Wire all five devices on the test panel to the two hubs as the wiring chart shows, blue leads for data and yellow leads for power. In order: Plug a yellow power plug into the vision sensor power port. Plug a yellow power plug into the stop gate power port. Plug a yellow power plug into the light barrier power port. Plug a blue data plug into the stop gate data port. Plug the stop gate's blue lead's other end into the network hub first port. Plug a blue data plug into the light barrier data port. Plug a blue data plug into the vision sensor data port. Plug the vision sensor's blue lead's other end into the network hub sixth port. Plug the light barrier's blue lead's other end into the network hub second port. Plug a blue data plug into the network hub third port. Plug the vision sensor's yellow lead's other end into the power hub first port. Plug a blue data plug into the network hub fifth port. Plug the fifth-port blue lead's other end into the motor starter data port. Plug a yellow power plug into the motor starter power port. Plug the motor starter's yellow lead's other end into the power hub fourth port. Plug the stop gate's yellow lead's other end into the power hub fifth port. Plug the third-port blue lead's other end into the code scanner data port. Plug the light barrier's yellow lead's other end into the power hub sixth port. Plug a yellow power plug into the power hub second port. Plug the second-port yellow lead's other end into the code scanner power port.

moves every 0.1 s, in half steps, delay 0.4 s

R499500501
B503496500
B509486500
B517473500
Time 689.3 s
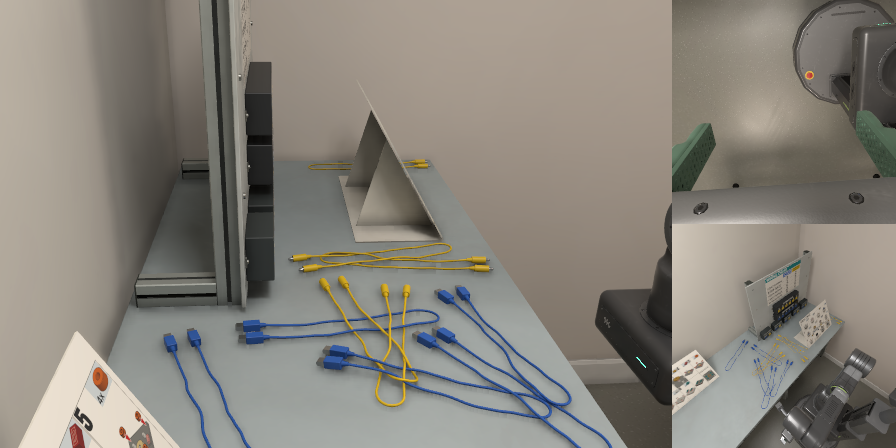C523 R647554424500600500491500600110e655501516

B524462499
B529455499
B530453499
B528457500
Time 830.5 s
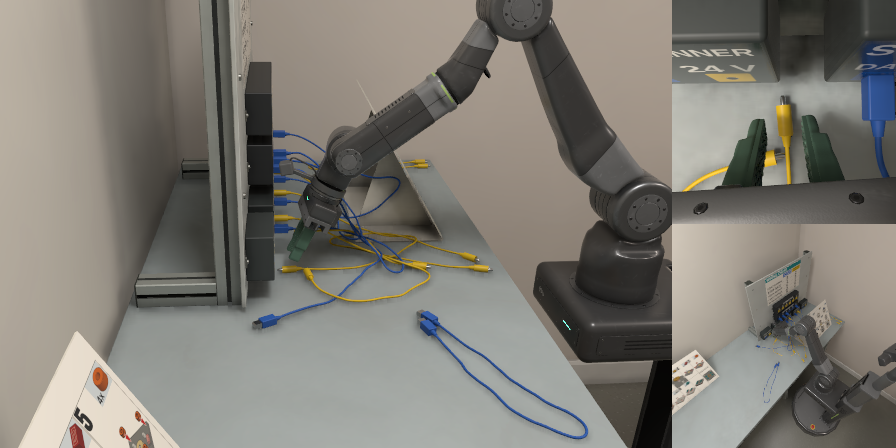C523 R476641538457590493484500599027e567523530

R499516501
hold
hold
R503496500500500500473
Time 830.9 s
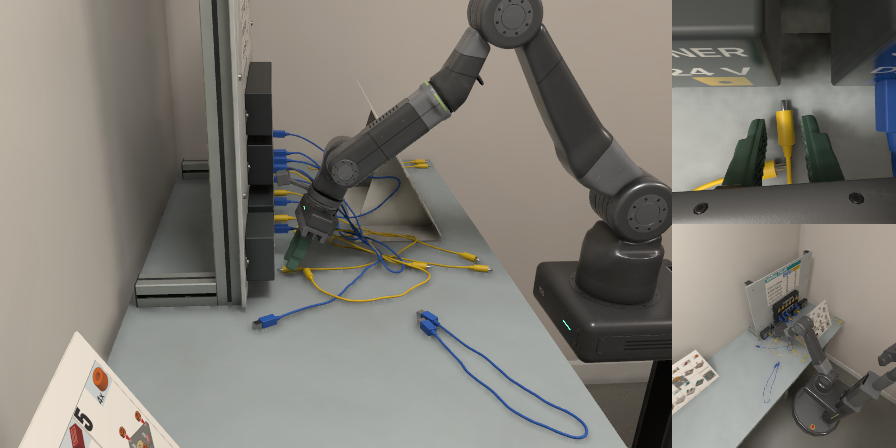C523 R475648538457590493483500599027e562527530

hold
hold
hold
hold
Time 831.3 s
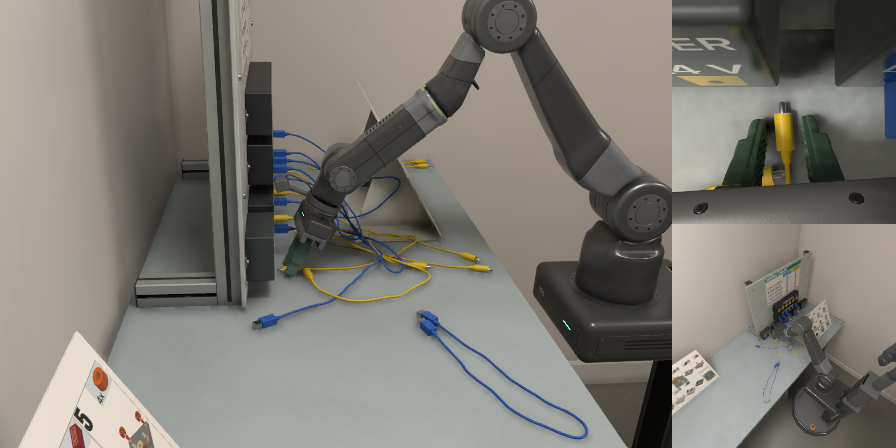C523 R474649538457590493483500599027e562528530

hold
hold
hold
hold
hold
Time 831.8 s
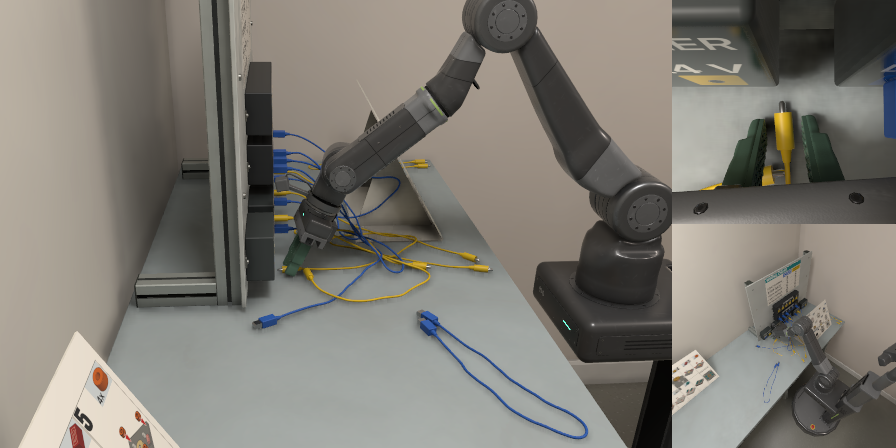C523 R474649538457590493483500599013e562528530

R506472500
R508444500
R513426502
R517426503
R520418503
R523410504500502500500
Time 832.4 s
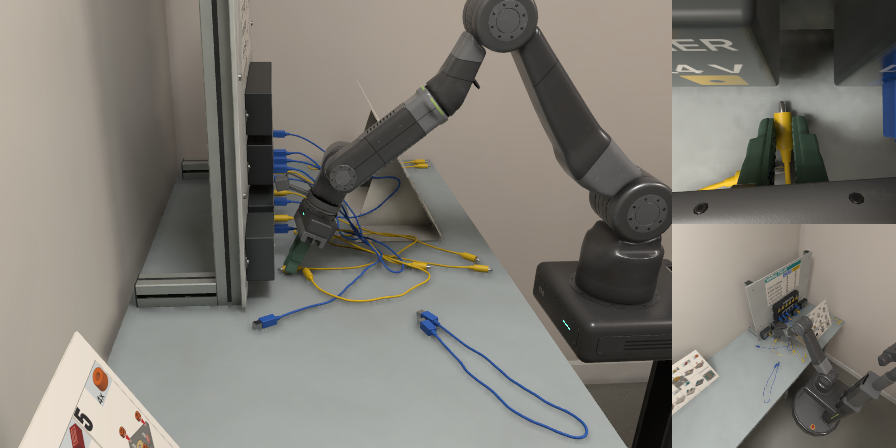C523 R475645538457590493483500599012e565525530

R531396504
R538386506
R545378507500502500500
R549376509
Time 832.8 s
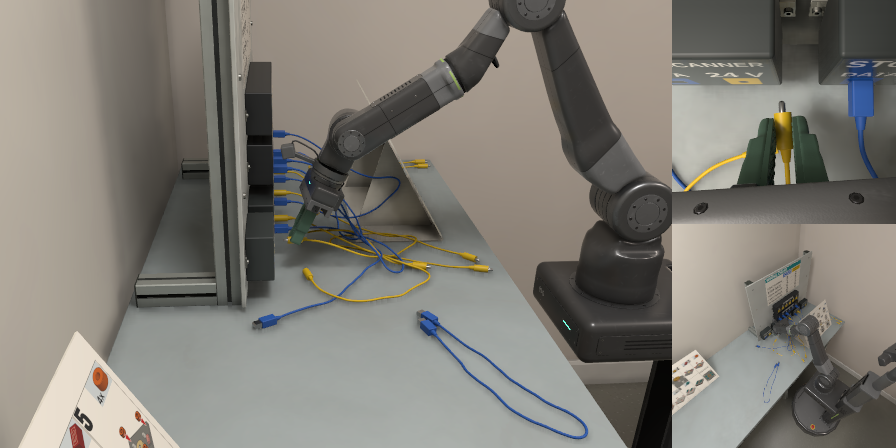C523 R478628539457590493483500599012e577516531

R558378509500502500500
R563382512500504500500
R565388516
R556396522500504497500
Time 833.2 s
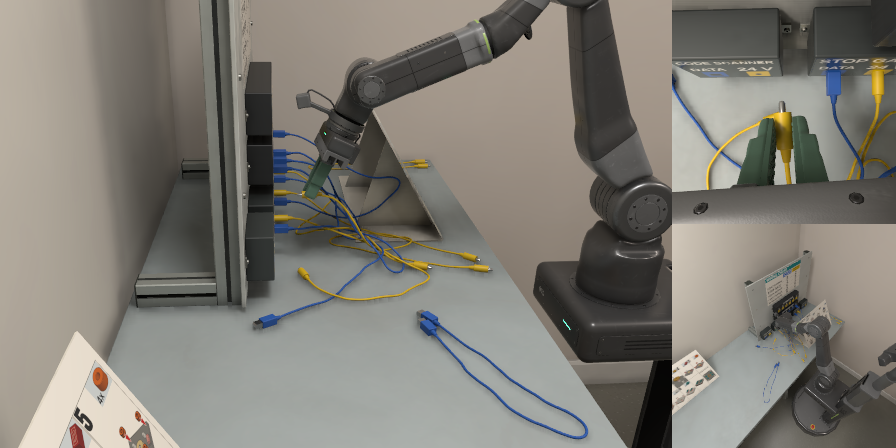C523 R487603540456590493485500599012e596507533

R532418531
R503442538500504500500
R464468553
R434486567500504500500
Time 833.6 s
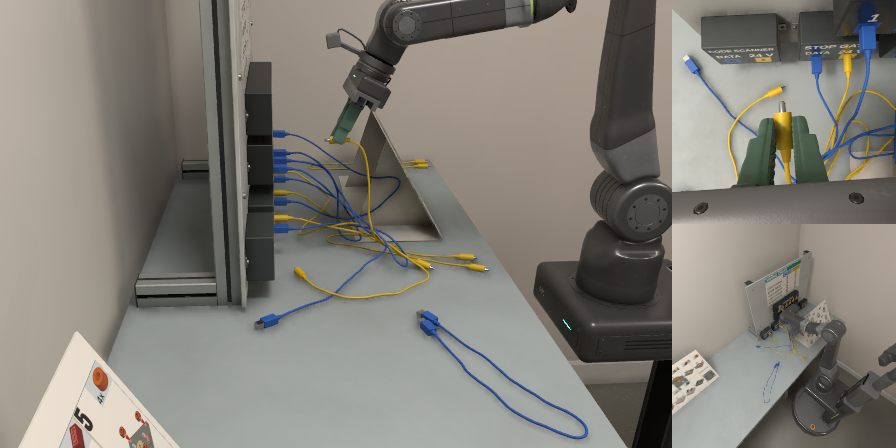C523 R500579543456590494487500599012e616502534

R414504572
R411516566500502500500
R424538544
R438554522501502501500
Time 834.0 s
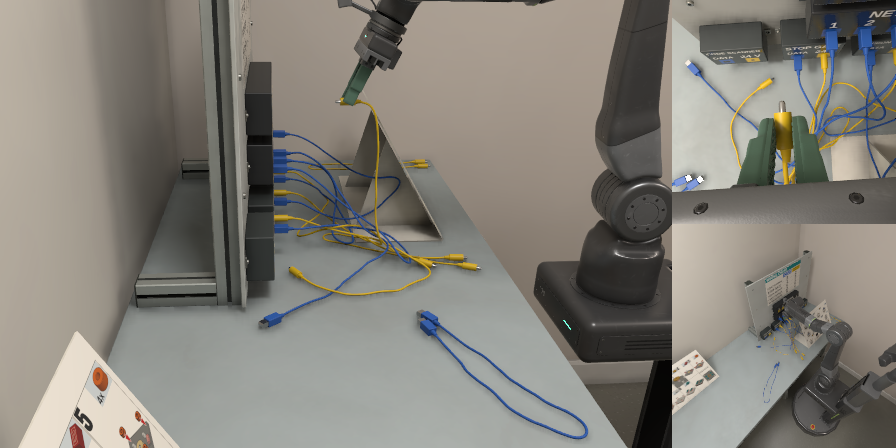C523 R497567553456590495489500599012e610503536

R452552507
R462542500
R479522498
R494506497
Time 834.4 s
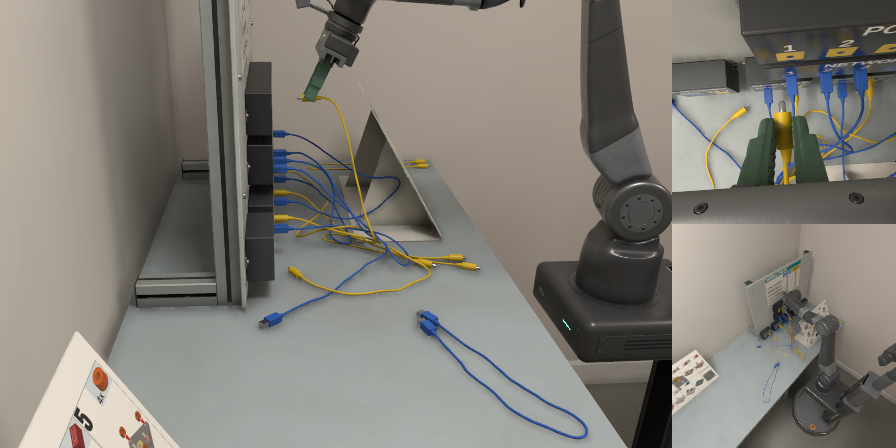C523 R481572564457590495490501600012e595508540

hold
hold
hold
hold
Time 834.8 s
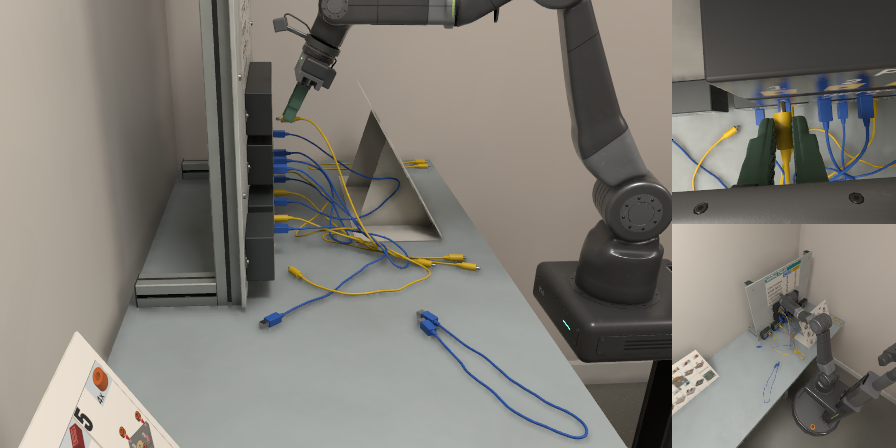C523 R472581565456590496491500600012e585512540

hold
R503498497
hold
hold
hold
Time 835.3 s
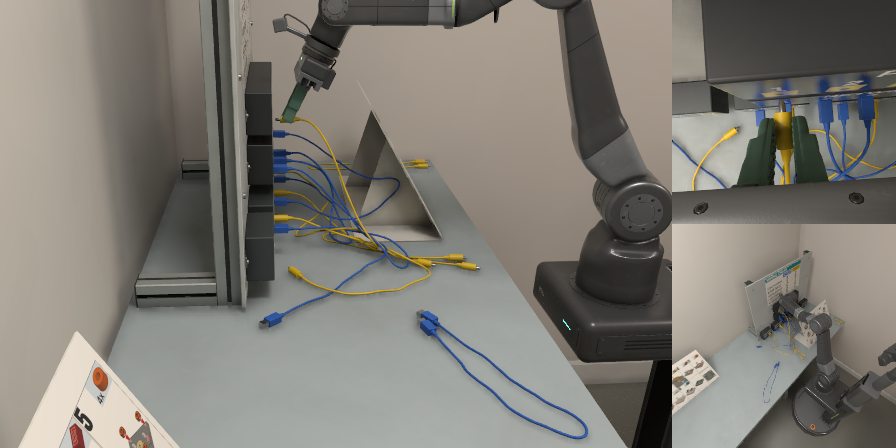C523 R472581565456590496491500600012e585512540

R500498500
R497498500
R493500498
R490500498500500503500
R489498497
R487498498
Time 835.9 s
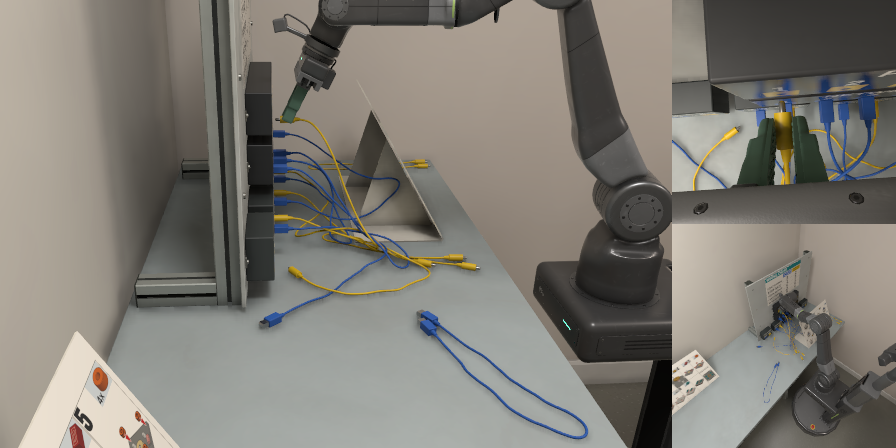C523 R472581565456590496491500600012e585512540

R480498497500500503500
R472498496500500508500
R475498496
R484498498500500506500
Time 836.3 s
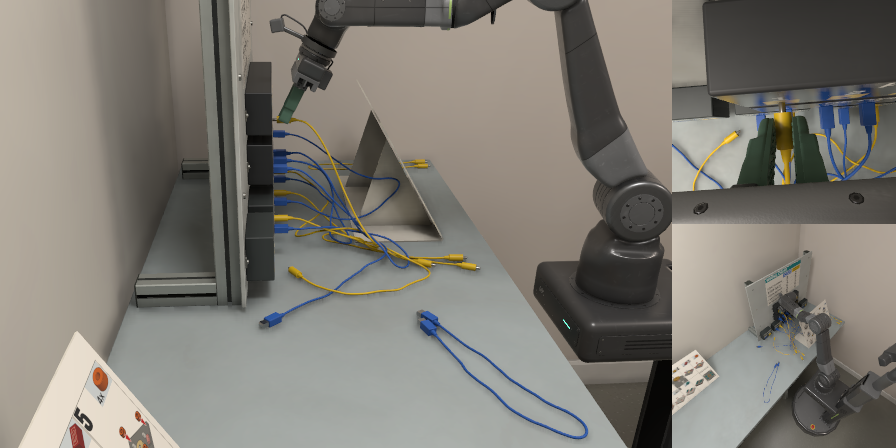C523 R470581565456590496491500600012e584513540

R493498498500500503500
R499498499500500500500
R501498499
hold
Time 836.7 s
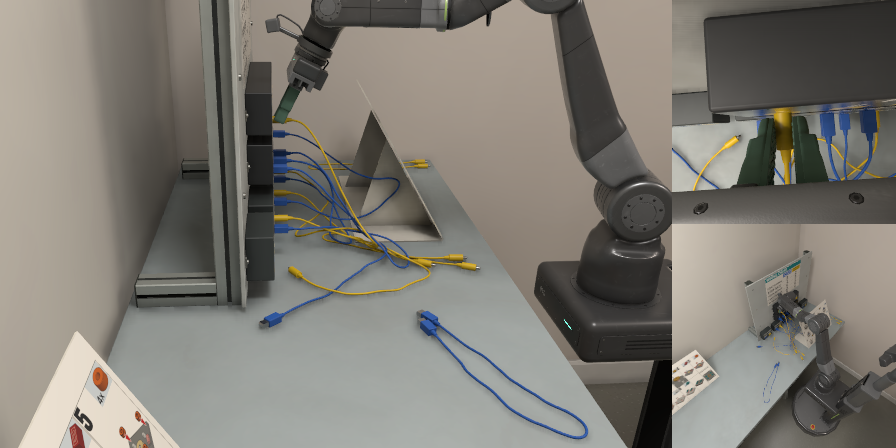C523 R469581565456589496491500600012e582514541

hold
hold
R501498499500500500514
hold
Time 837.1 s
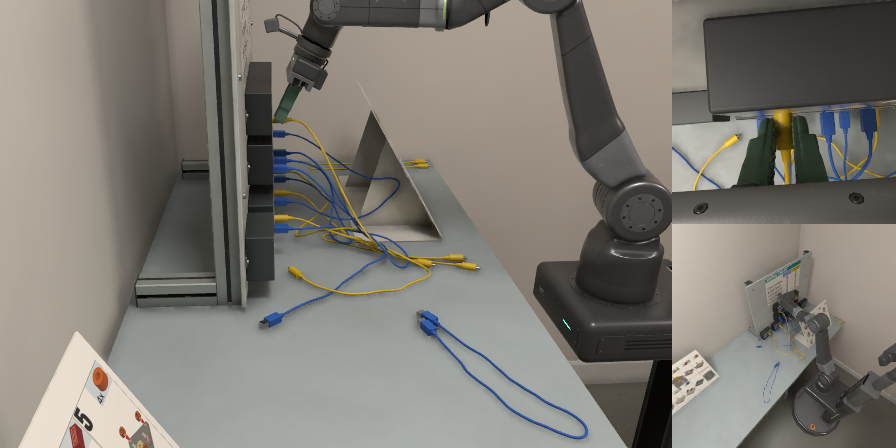C523 R469581565456590496491500600012e582513541

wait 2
R504496499
R508480500
R514464500
R525450501
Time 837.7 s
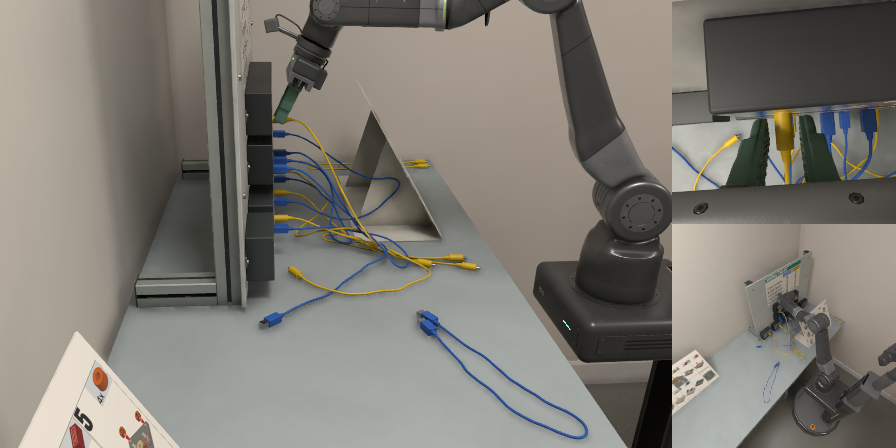C523 R468581565456590496491500600026e582514540

R532446502
R535454503
R535470503
R523486501
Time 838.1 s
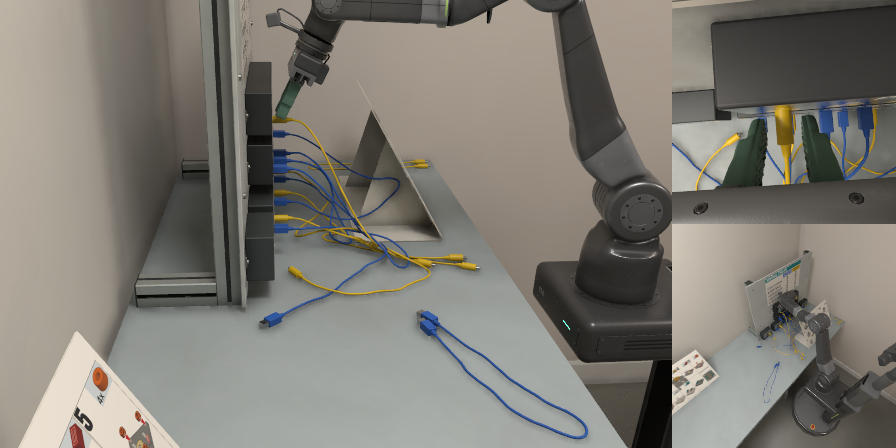C523 R470578565456590496491500600026e584513540

R510494499
hold
hold
B500499500
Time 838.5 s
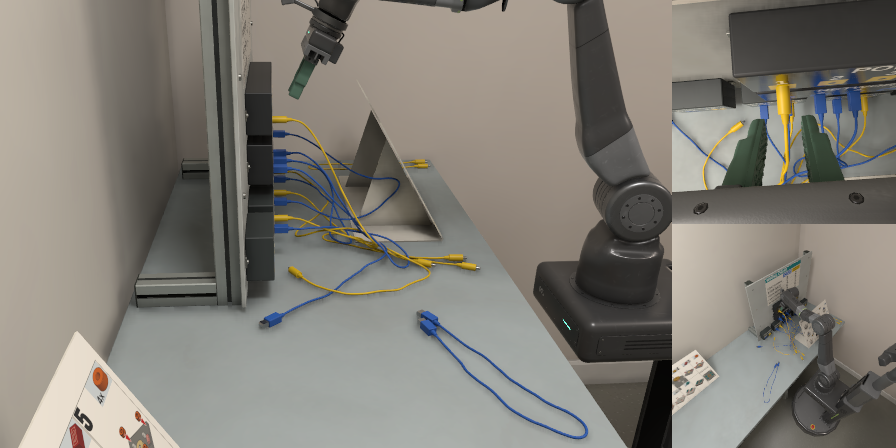C523 R477569566456590496491500600026e591509540

B500493500
B500481500
B500467500
B500455500
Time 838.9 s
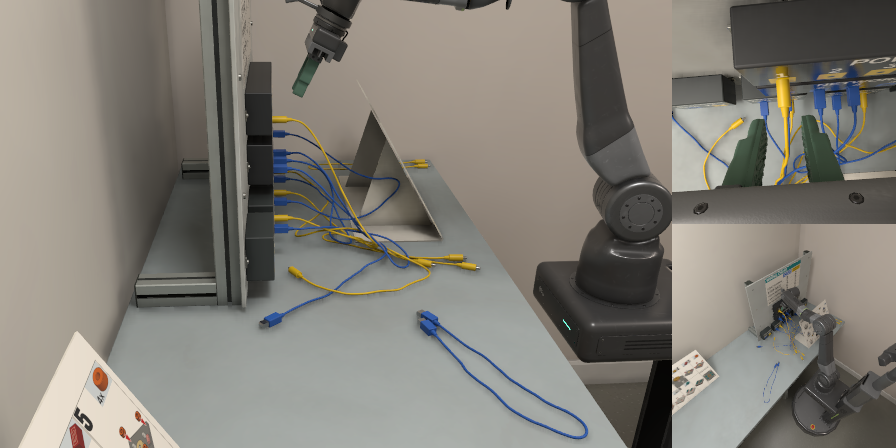C523 R477568565456590496491500600026e592509540

B500446500
B501441501
B501438501
B500438500
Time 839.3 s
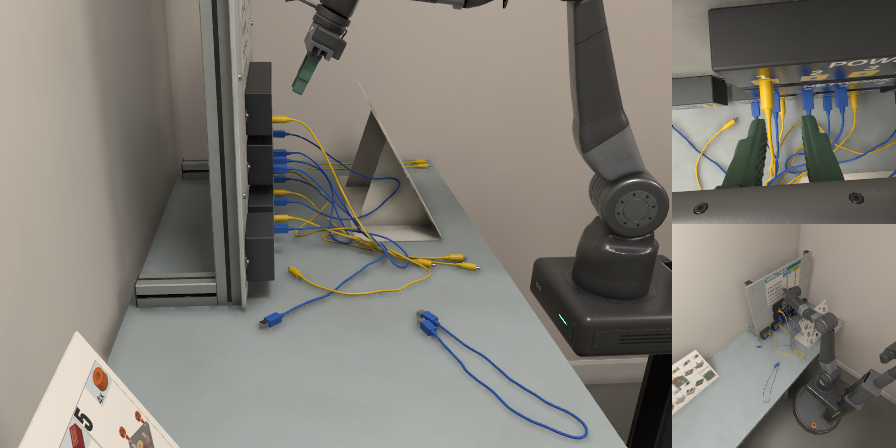C523 R477568572456590496491500600026e591509547

B500442500
B500450500
B500460500
B500472500
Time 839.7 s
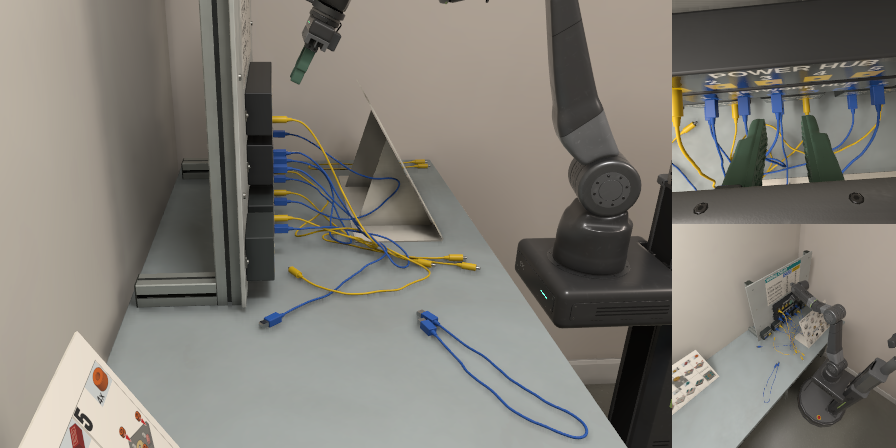C523 R474568601456590496491500600026e588509579

B500486500
hold
hold
hold
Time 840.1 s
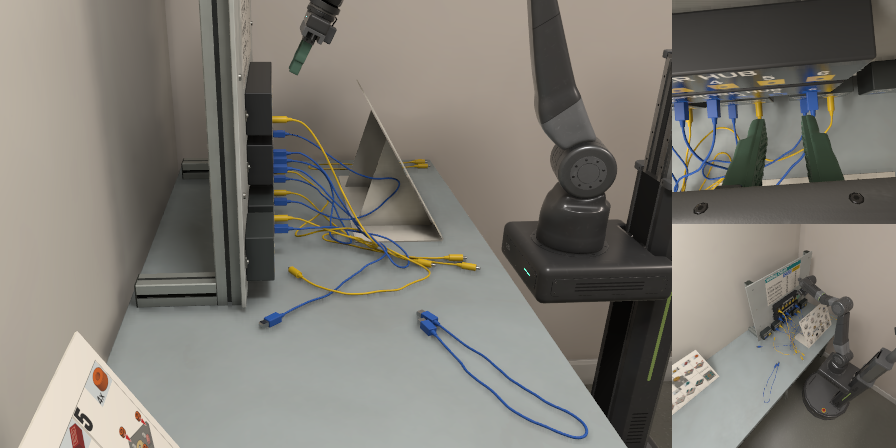C523 R472568621456590496491500600026e586509597

hold
hold
hold
R506500495
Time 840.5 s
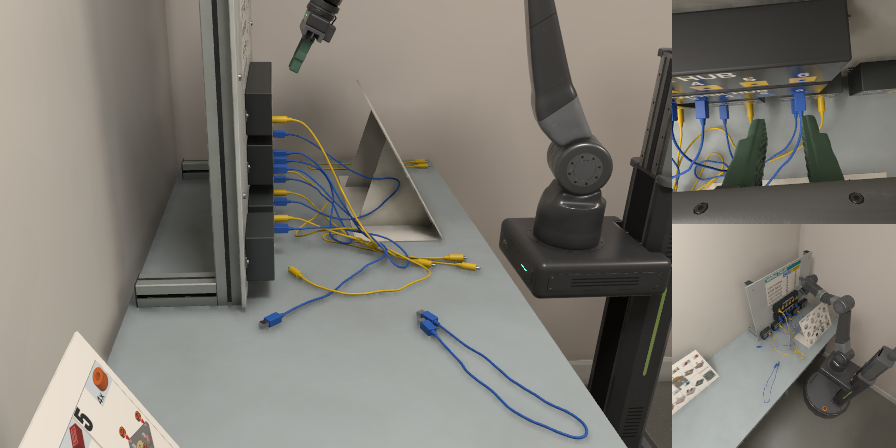C523 R472568622456590496491500600026e586509598

R515506475500506500500
R529514451500512500500
R544524424500520500500
R554532403501524499500
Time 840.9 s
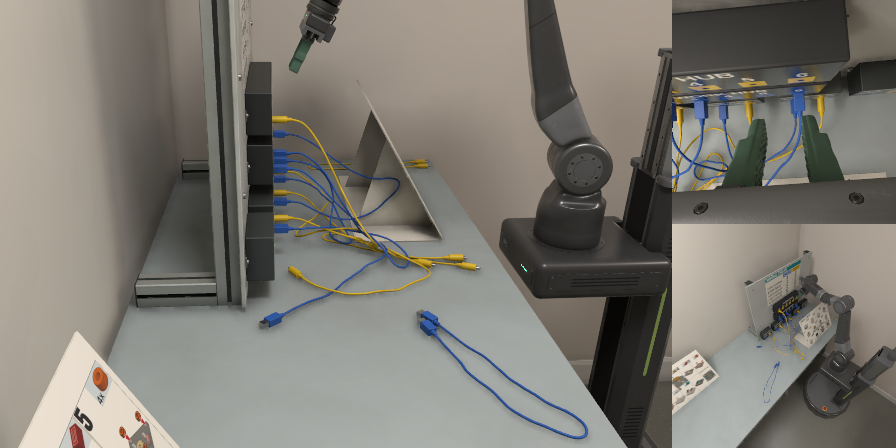C523 R472568623456590496491500600026e586509598

R559534393501526499500
R559536393499526499500
R559538393499528499500
R559540393499528499500
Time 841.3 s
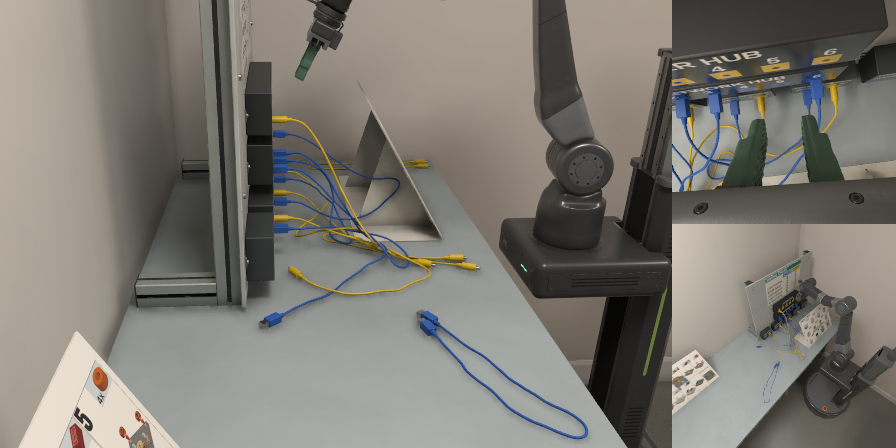C523 R479573611456590501502500600026e596505592

R557540392499528499500
R556540393499528499500
R553542393499528499500
R553544393499526499500
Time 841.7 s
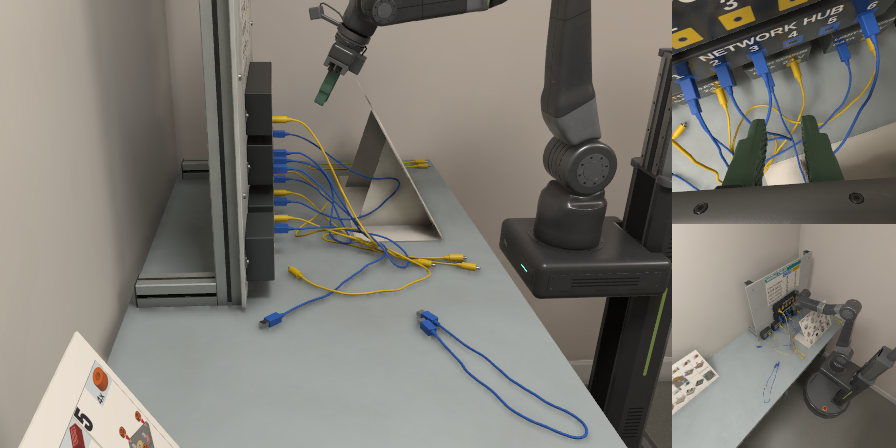C523 R491581587458590510523500597026e605503586

R553544393499526499500
R550546393499528499500
R547548393497528497500
R547548393496528498500
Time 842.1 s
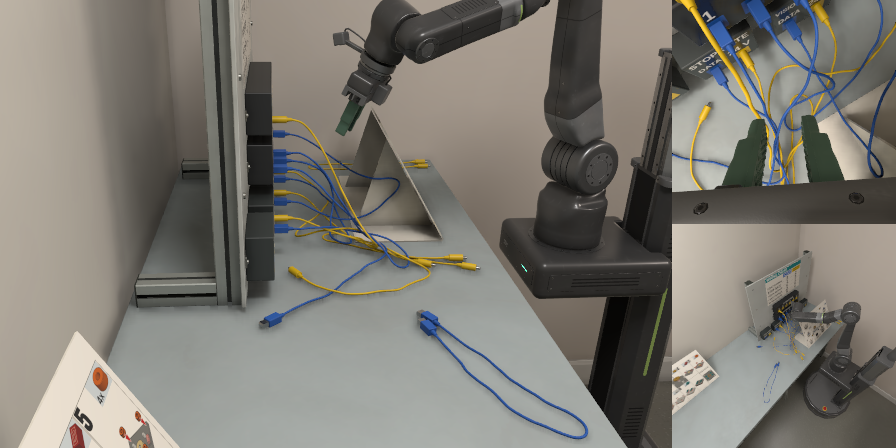C523 R503590564462591518542500591026e606503579

R547548393497528500500
R547550393499528499500
R547550393497528497500
R547550393497528497500
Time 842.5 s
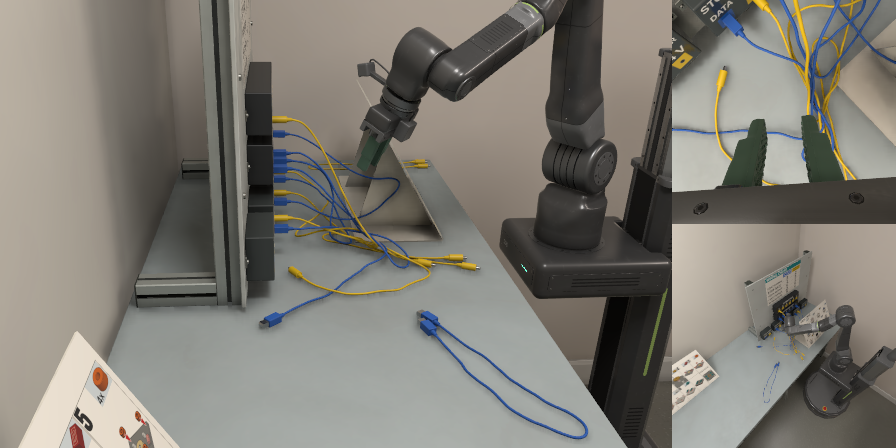C523 R512599543466591524558499582026e603505571

R546552394499528499500
R546554394497528500500
R544558398497528500500
R543560405499526499500
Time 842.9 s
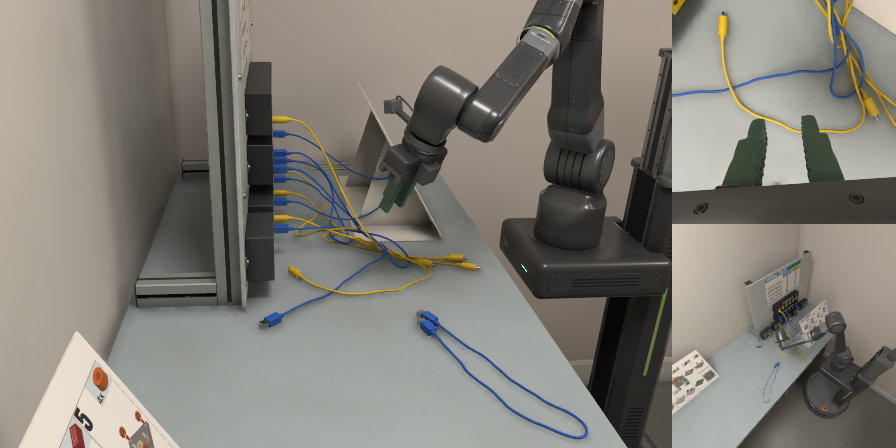C523 R524611517473591531575500566026e598513550

R532566429499520499500
R520570457497514500500
R508568485
R500558500
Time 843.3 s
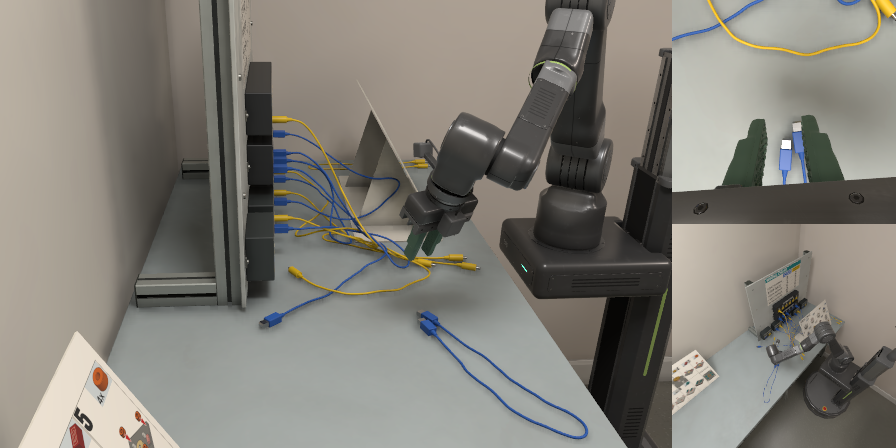C523 R533623494480592535587500549026e596525532

R498534507
hold
hold
R501498501
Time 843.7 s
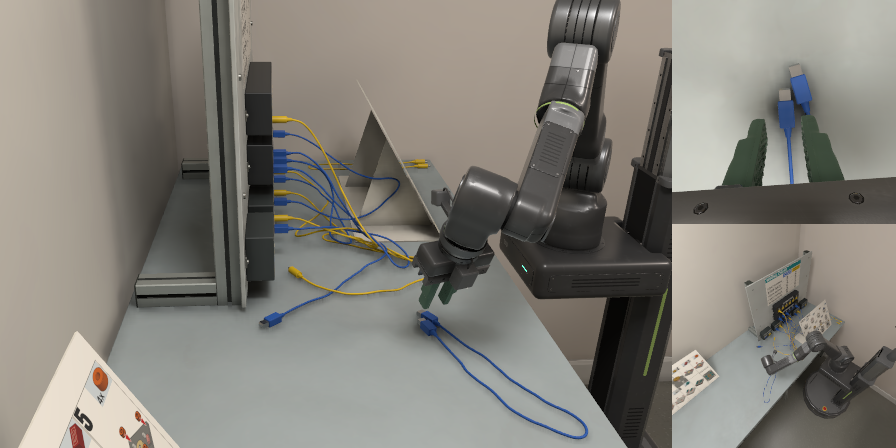C523 R537638485484592536591500541026e593533523

hold
hold
R500498503
hold
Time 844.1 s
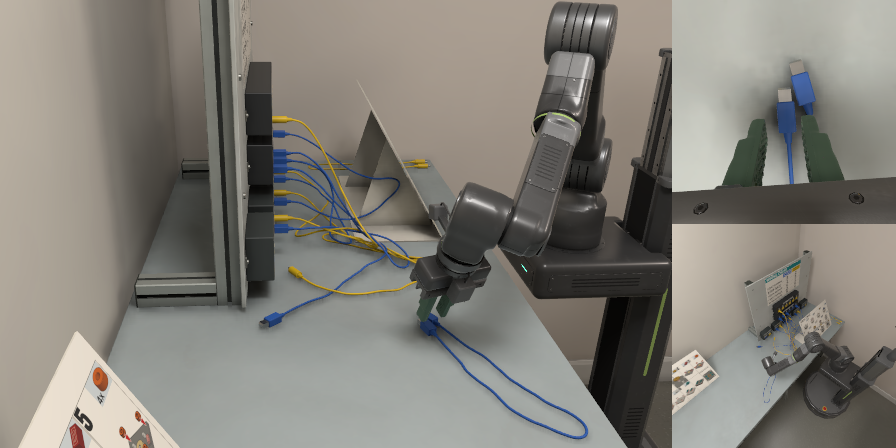C523 R536641486484592536591500541026e593533523

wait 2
R503508503499500499497
R503518503496502498500
R500522503496502498500
R500518503496500498500
R501516504
R500514506499500499500
R500512503
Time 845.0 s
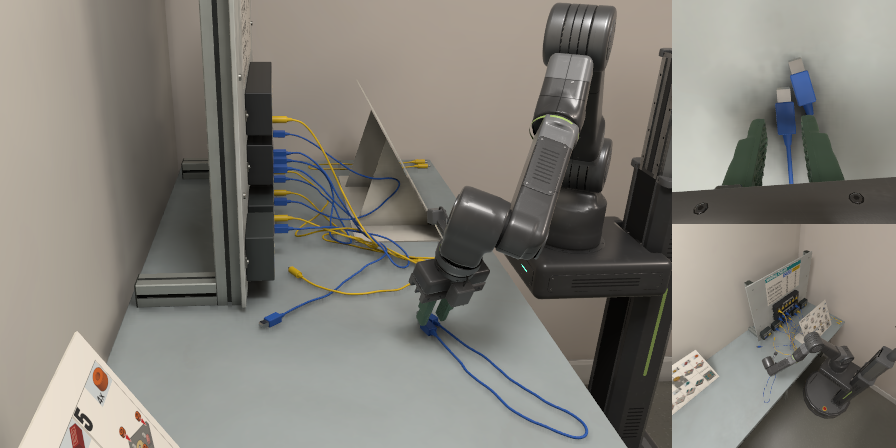C523 R536644486485593534592500540023e592534523

R500510503
hold
hold
R501498501499500501477
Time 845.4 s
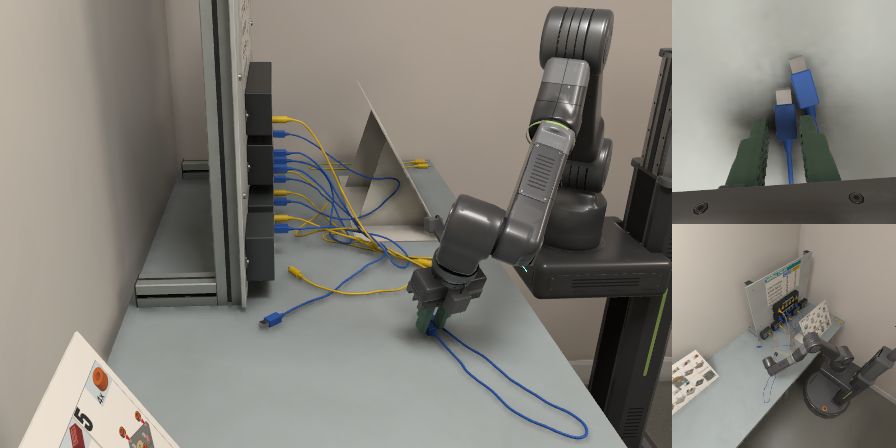C523 R536648486486593533591499540023e591535522

hold
hold
hold
hold
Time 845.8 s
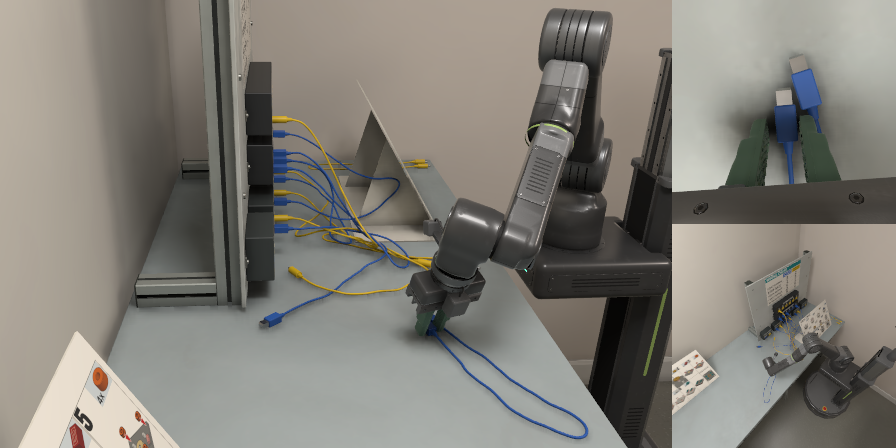C523 R536649486486593533592500540023e591535522

hold
R501472504
R500440506500498500500
R497408511500494500500
R494388517500490500500
R492378521500490500500
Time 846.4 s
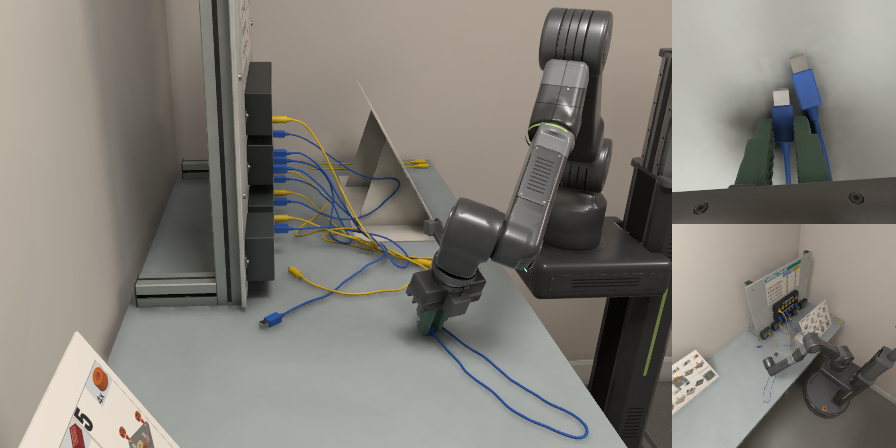C523 R536647487485593533591500540015e591534523

R491376522501488499500
R489376524503488500500
R488376528501488501500
R488378534500486500500
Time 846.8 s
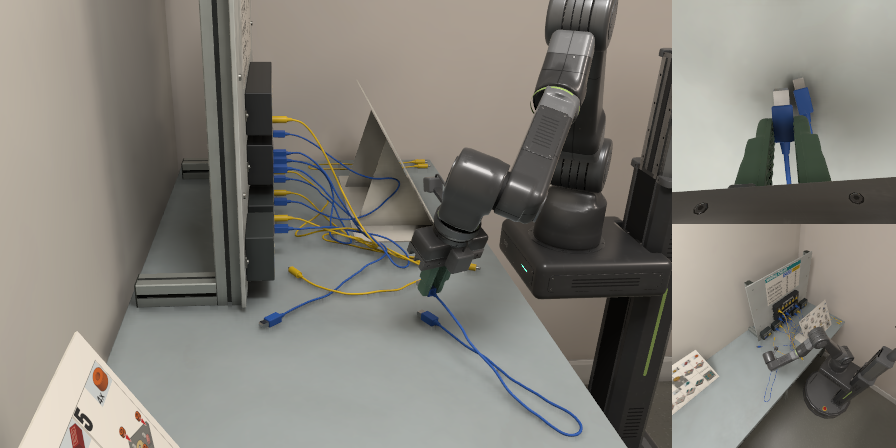C523 R535624489483594531589500546015e596524533

R486380541500484500500
R481386550501484501500
R477396563503482500500
R470416580503480500500
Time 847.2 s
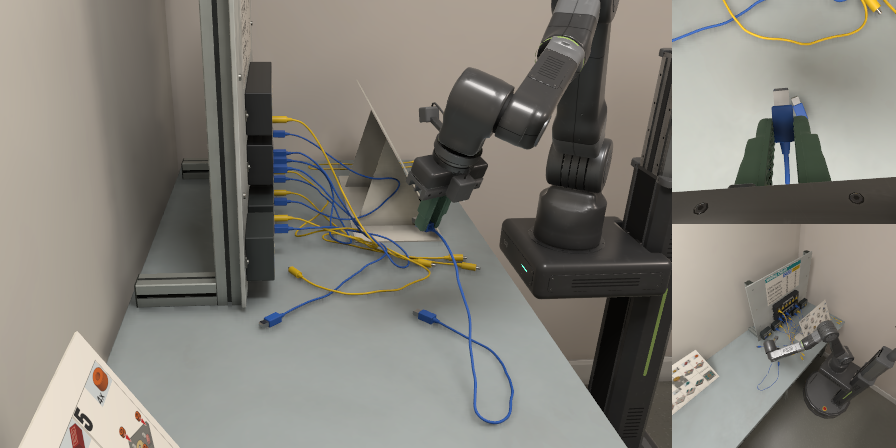C523 R533601494481593530585500553015e599517542

R467436597503478503500
R464458608503476503500
R461476613503476503500
R458492616503478503500
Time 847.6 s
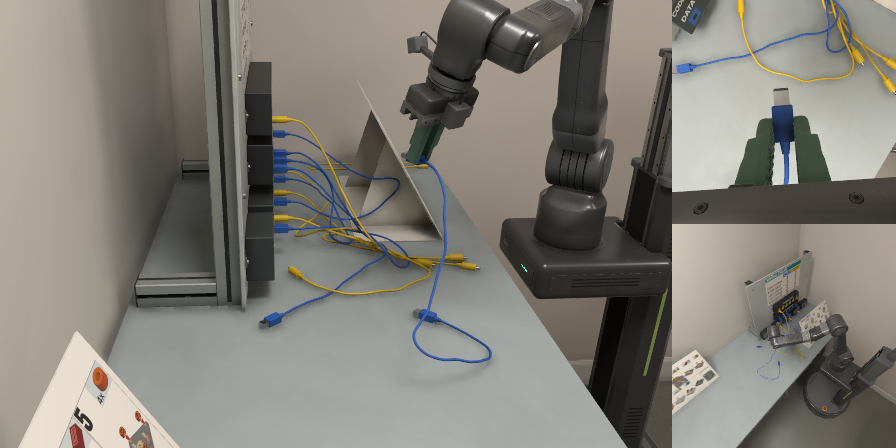C523 R527576508476593528575500566015e604509557

R459502618503478503500
R461508616503478503500
R461512616501478501500
R458518613500476503500
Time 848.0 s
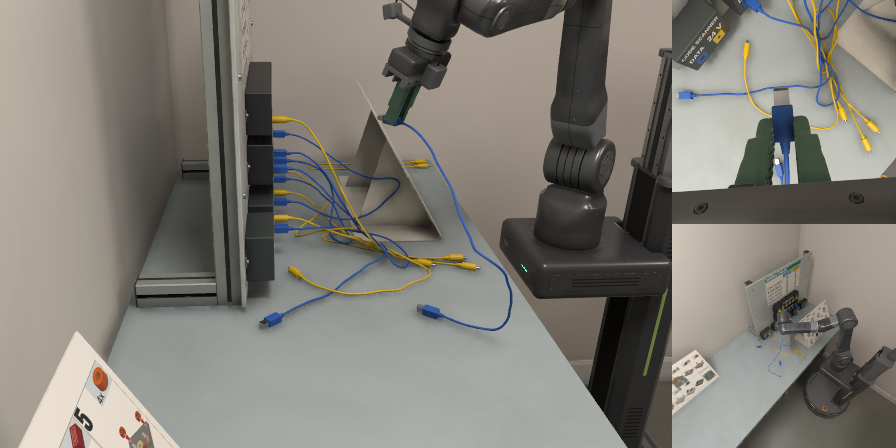C523 R518570532470592524563500578015e609504572

R455522613501476504500
R455524610503478503500
R454526609501478501500
R450532604501476501500
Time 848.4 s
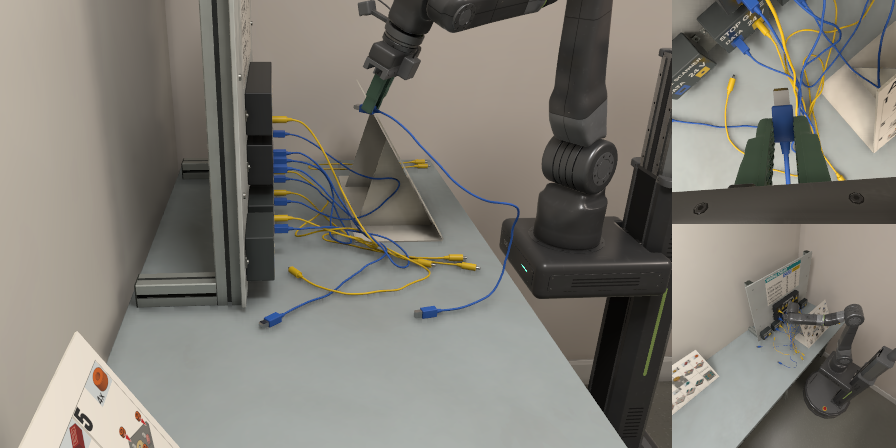C523 R509573557465592519548500588015e612502582

R446538603501474501500
R443544597501474501500
R440548591500474500500
R436556584500474500500
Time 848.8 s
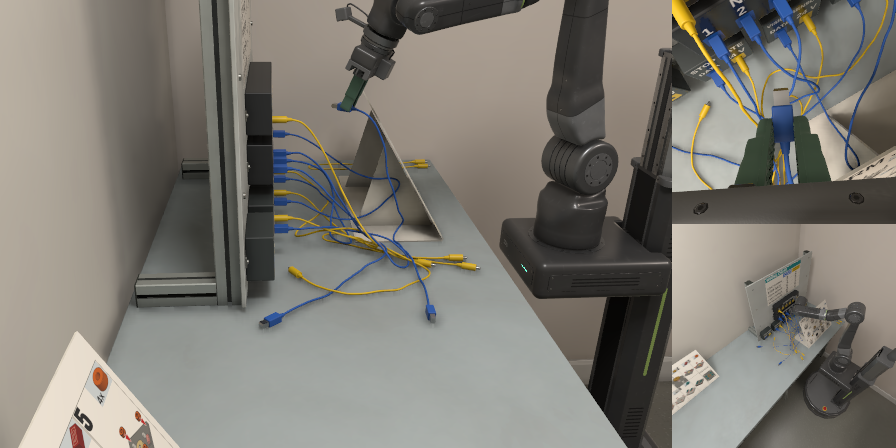C523 R499579580461591513532500595015e610502586

R435562580500474500500
R438564574500474497500
R444564566500474497500
R457558548500480500500
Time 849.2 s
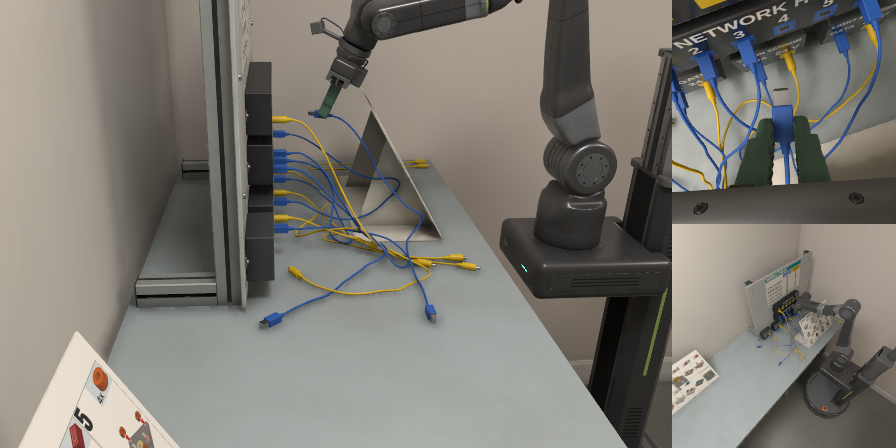C523 R486589600459591505512500599015e597505589

R472544529500488500500
R488522511
hold
hold
